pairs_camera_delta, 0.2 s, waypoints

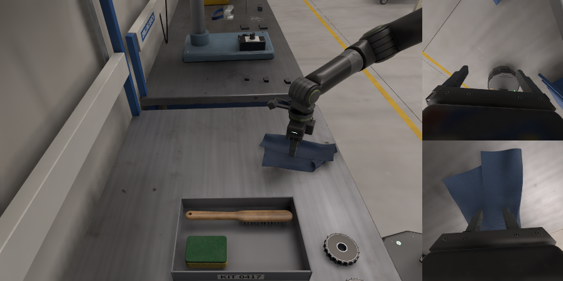R 268 24 915, 6 76 65, 43 -61 67, 46. L 624 454 269, 5 76 65, -69 -44 57, 110. Camera 1547, -5 -76 -65

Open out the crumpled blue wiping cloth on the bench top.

R: position x=+0 y=+0 z=+0 | L: position x=+0 y=+0 z=+0 rotation rx=+0.0 ry=-0.1 rz=+0.1
